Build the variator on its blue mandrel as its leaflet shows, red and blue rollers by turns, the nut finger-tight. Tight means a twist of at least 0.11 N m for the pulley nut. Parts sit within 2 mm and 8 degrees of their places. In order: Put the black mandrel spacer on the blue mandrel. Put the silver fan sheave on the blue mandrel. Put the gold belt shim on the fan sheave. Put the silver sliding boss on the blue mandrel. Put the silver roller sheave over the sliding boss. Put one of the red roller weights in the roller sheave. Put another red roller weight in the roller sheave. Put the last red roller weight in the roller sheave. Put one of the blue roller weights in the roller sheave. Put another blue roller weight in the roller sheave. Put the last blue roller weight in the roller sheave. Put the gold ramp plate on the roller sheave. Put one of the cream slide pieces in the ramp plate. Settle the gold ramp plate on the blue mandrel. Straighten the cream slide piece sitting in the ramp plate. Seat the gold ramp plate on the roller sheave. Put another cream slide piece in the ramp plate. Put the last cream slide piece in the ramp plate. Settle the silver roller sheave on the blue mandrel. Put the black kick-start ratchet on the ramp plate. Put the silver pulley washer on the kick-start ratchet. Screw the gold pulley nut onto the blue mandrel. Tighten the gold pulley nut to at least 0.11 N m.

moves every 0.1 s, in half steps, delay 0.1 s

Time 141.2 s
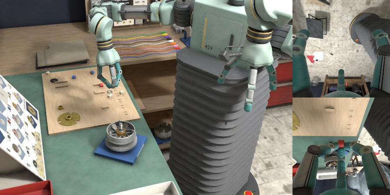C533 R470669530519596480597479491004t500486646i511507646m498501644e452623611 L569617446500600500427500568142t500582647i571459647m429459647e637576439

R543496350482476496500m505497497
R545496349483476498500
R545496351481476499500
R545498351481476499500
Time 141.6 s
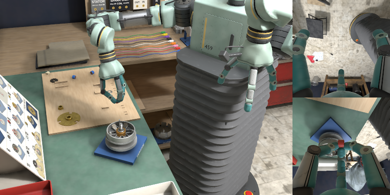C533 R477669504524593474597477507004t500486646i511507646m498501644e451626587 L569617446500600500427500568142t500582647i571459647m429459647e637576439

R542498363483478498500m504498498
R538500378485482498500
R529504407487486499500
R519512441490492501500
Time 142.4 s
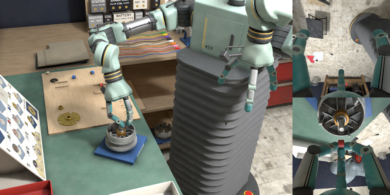C533 R484671478529590467595478523004t500486646i511507646m498501644e457630566 L569617445500600500427500568142t500582647i571459647m429459647e637576439

hold
Rt501514492i488484489m503498498
hold
R499498504
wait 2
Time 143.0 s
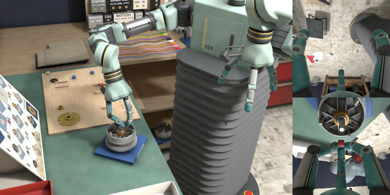C533 R484671478529590467595478523004t500486646i511507646m498501644e456630566 L569617445500600500427500568142t500582647i571459647m429459647e637576439

R501496504
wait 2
R501504504
R499514504501500498500
R499530504
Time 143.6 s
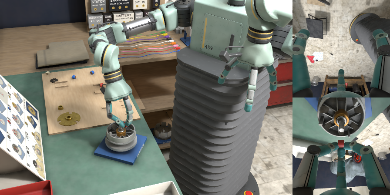C533 R484672478529590467595478523004t500486646i511507646m498501644e456631566 L569617445500600500427500568142t500582647i571459647m429459647e637576439

R499540504
R501540504
R501532502
R501516502
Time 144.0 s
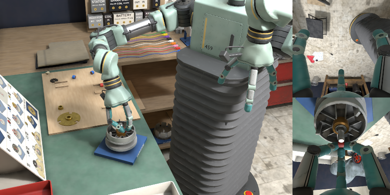C533 R484679478530590468594477523004t500486646i511507646m498501644e457635567 L569617445500600500427500568142t500582647i571459647m429459647e637576439

hold
hold
hold
R501502502
R501504502499500502500
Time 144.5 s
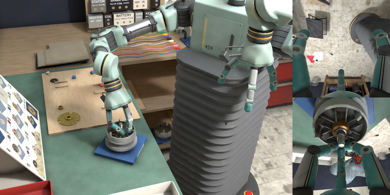C533 R484680478530590468595477523004t500486646i511507646m498501644e457635567 L569617445500600500427500568142t500582647i571459647m429459647e637576439

R501508502
R501508502
hold
Rt501511495i489490493m502499499
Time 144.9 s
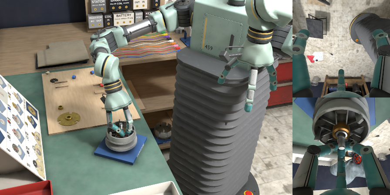C533 R484682478529590467595478523004t500486646i511507646m498501644e458636567 L569617445500600500427500568142t500582647i571459647m429459647e637576439

Rt500504499i497496498m501500500
Rt500499500i501500500m499500500
Rt500498500i502501500m498501500
Rt500497500i503501500m497502500
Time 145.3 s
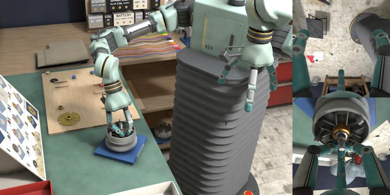C533 R484682478529590467595478523008t500484646i513508646m497502644e458636567 L569617445500600500427500568142t500582647i571459647m429459647e637576439

Rt500498499
hold
Rm493504501
Rt500501500m491505501
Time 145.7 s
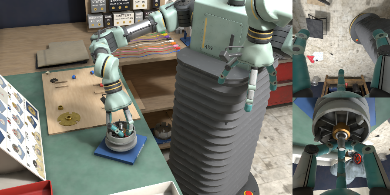C533 R484682478529590467595478523013t500482645i515509646m494504645e458636567 L569617445500600500427500568142t500582647i571459647m429459647e637576439

Rt500500501i501500500
Rm494503501
R502496501
R502492501m498501501
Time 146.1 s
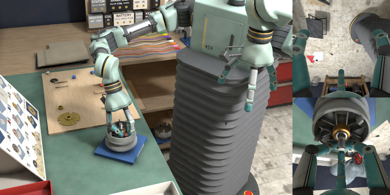C533 R484682478529590467595478523019t500482646i516509646m485508646e458636567 L569617445500600500427500568142t500582647i571459647m429459647e637576439

R502482501502500501500
R502474499508500506500t500496500i504502500m496503500
R505466497519500518500m496502500
R509462494531500529500
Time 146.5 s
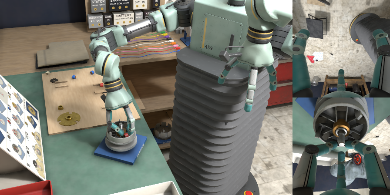C533 R484679478526592471595480522025t500479646i518510646m482510646e458632564 L569617446500600500427500568142t500582647i571459647m429459647e637576439

R512460491541500537500
R512464491544502540500
R511472493538502533500
R505480497526500526500
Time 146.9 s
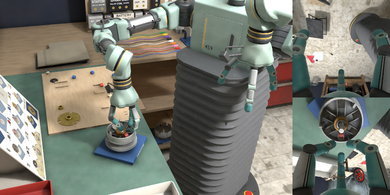C533 R486673477506600494598496519028t500478646i519511646m481511646e463617548 L569617445500600500427500568142t500582647i571459647m429459647e637576439

R502488499514500515500
hold
hold
hold
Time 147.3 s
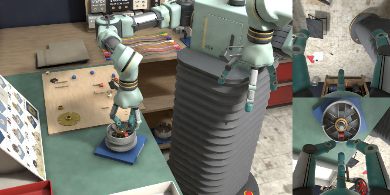C533 R486672477499600500598501519028t500478646i520511646m481511646e465613544 L569617445500600500427500568142t500582647i571459647m429459647e637576439

hold
hold
R497492513500496500500
R493490529500492500500
R483490560500482500500
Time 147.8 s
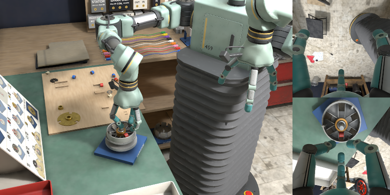C533 R486672477499600500598501520028t500478646i520511646m481511646e464613545 L569617445500600500427500568142t500582647i571459647m429459647e637576439

R475494592499472498500
R464496621499464498500
R461498641499458498500
R460498652500454500500
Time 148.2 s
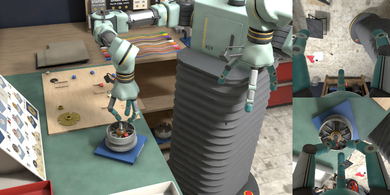C533 R481671492499600499593501536028t500478646i520511646m481511646e456612562 L569617445500600500427500568142t500582647i571459647m429459647e637576439

R463498655502452499500
R465498654502450499500
R467498654502452499500
R471498655502452499500
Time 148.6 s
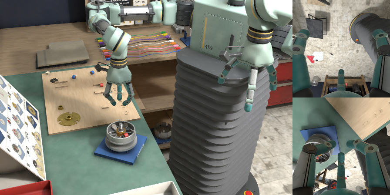C533 R474671518500600499580501560028t500478646i520511646m481511646e450610588 L569617446500600500427500568142t500582647i571459647m429459647e637576439

R473498656502452499500
R478498657502452499500
R480498658502452499500
R484502657500452500500
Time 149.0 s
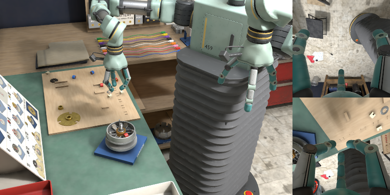C533 R470671544500600500560500580028t500478646i520511646m481511646e452609616 L569617446500600500427500568142t500582647i571459647m429459647e637576438

R488506656500452500500
R492522655500452500500
R494540657502450499500
R496564656502450499500
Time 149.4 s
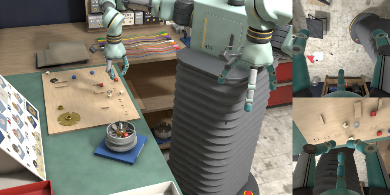C533 R467673570500600499535501594028t500478646i520511646m481511646e465612645 L569617446500600500427500568142t500582647i571459647m429459647e637576438

R498578654502452501500
R500582639502458501500
R500574618501464502500e590506582
R501556582500474500500e562502554
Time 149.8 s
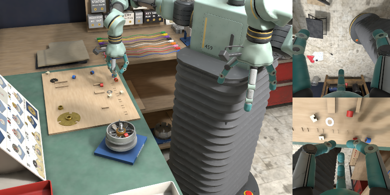C533 R466686595500600500509500600028t500478646i520511646m481511646e482614665 L569617446500600500427500568142t500582647i571459647m429459647e637576438

R503534549500484500500e537504529
R502516522
hold
hold
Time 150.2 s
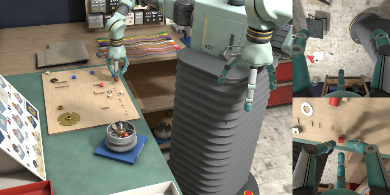C533 R466693604500600500500500600028t500478646i520511646m481511646e487615669 L569617446500600500427500568142t500582647i571459647m429459647e637576438

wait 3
R504498499
hold
R503498497
hold
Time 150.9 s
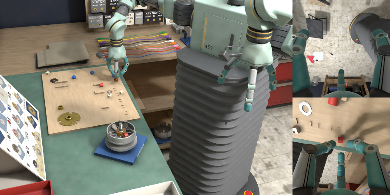C533 R467693604500600500500500600028t500478646i520511646m481511646e487615669 L569617446500600500427500568142t500582647i571459647m429459647e637576438

hold
hold
R502502501
R502508501501500502500
R504518501
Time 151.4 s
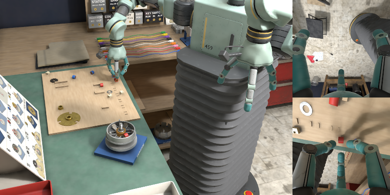C533 R467693604500600500500500600028t500478646i520511646m481511646e487615668 L569617446500600500427500568142t500582647i571459647m429459647e637576438

R504526499
R502524499
R502518499
R501510502
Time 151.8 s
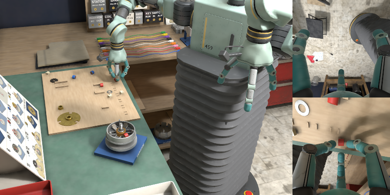C533 R467698604500600500500500600028t500478646i520511646m481511646e485615667 L569617446500600500427500568142t500582647i571459647m429459647e637576438

R502504501
hold
hold
Rt500504500i497499500m503499500
Ri496498500m504498500
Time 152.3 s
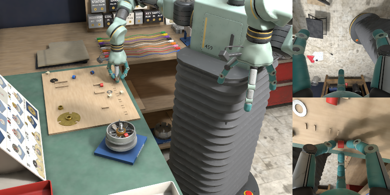C533 R467699604500600500500500600028t500478646i520511646m481511646e485615667 L569617446500600500427500568142t500582647i571459647m429459647e637576438

Rt500504500
Rt500504500i496498500m504498500
Rt500504500i496498500m504498500
Rt500504500i496498500m504498500
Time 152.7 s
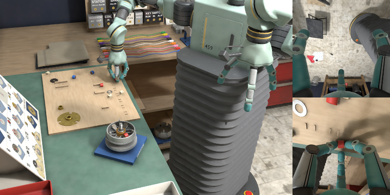C533 R467699604500600500500500600019t500483646i515509646m485509646e485615667 L569617446500600500427500568142t500582647i571459647m429459647e637576438

Rt500505500i496498500m504498500
Rt500499500i501500500m504498500
Rm504498500
Rm504497500
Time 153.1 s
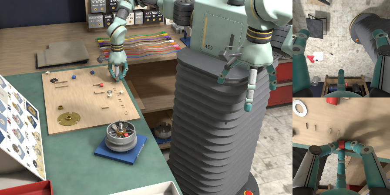C533 R467699604500600500500500600014t500485647i514509647m489506647e485615667 L569617446500600500427500568142t500582647i571459647m429459647e637576438

Rm504497500
Rm504497500
Rm504497500
Rt500505498i494496497m505497497
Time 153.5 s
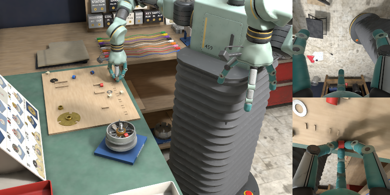C533 R467699604500600500500500600011t500483647i515509647m494504647e485615667 L569617446500600500427500568142t500582647i571459647m429459647e637576438

Rt500510496i488493494m510494493
R502494499t500507497i492495496m506497495
R502488499t500507497i492495496m505497496
R502478499t500508497i491493495m506497496
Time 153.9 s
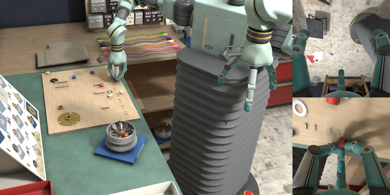C533 R467698604500600500500500600006t500486646i513508646m497502645e485615667 L569617446500600500427500568142t500582647i571459647m429459647e637576438

R502468501t500508496i490493494m507496495
R502464501t500508496i490492494
R502468501t500509496i489492494m508496495
R502478499
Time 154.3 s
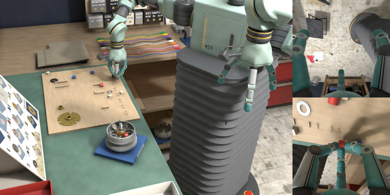C533 R467694604500600500500500600005t500486646i512508646m497502644e487614668 L569617446500600500427500568142t500582647i571459647m429459647e637576438

hold
Rt500509495i489491493m508495495
Ri488491493
Rt500510495
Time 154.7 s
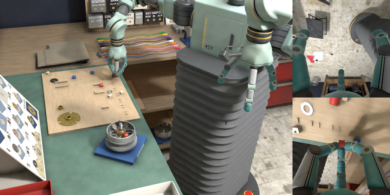C533 R467692604500600500500500600005t500486646i512508646m497502644e487614668 L569617446500600500427500568142t500582647i571459647m429459647e637576438

Ri488490492
R502494499m509495494
R501480489502498499500t500511495i487490492
R501462471504496499500t500511494
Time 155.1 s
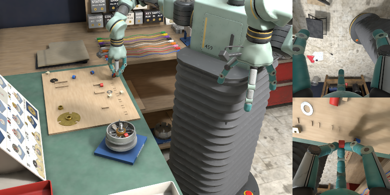C533 R467692604500600500500500600005t500486646i512508646m497501644e487614668 L569617446500600500427500568142t500582647i571459647m429459647e637576438

R501430434508488498500i487489492
R502402398512482497500t500512494m510495494
R503392365513476494500i486489491
R506400345516472491500
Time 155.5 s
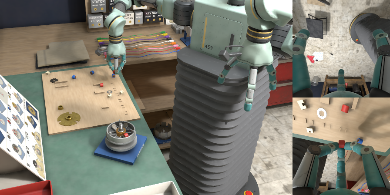C533 R466680592501600505493496600005t500486646i512508646m497501644e473613655 L569617446500600500427500568142t500582647i571459647m429459647e637576438

R508430336518470491500e376472299
R511460333518470491500e396468290
R516482334516470490500
R520492333516470490500
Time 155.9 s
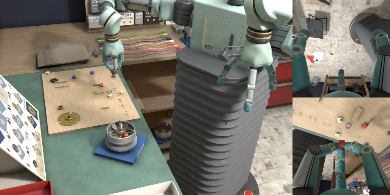C533 R467669565504599515475486596004t500486646i512508646m498501644e454608621 L569617445500600500427500568142t500582647i571459647m429459647e637576438

R524496334515470488500
R528498335515470488500
R533498336515470488500
R535498337515470486500i486488491m508495495
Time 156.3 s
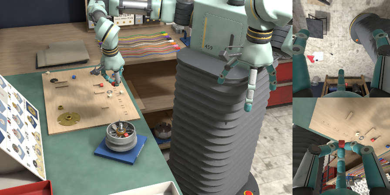C533 R471669537508596526458480588004t500486646i512508646m498501644e451606586 L569617446500600500427500568142t500582647i571459647m429459647e637576438

R539498336513470486500
R540498340512470484500
R541498350510472485500
R539500365511476487500
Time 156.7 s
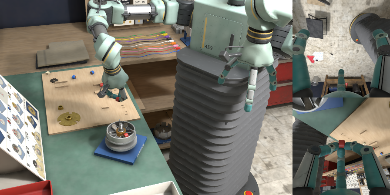C533 R477669509512592536441477577004t500486646i512508646m497501645e460604553 L569617445500600500427500568142t500582647i571459647m429459647e637576439

R529506399508482490500
R520514435
R508512469501494496500i487487490m508496495
hold
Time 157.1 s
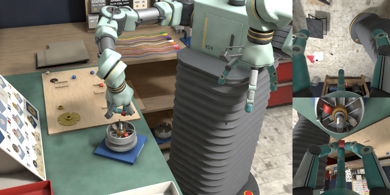C533 R482671493513590542432477570004t500486646i512508646m497501644e471604537 L570617445500600500427500568142t500582647i571459647m429459647e637576439

R500500500
R501498504498500501500
hold
hold
